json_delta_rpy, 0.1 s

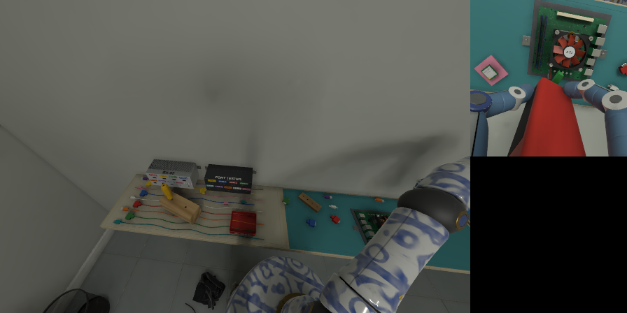R 588 -336 218, -1 0 -100, 3 100 0, 40, tips 0 -26 144, 25 13 145, -26 13 145. Base. Head 25 45. Camera 15 185 754, 64 30 -71, 42 -91 0

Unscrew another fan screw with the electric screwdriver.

{"arm": {"grip": 0.17}}
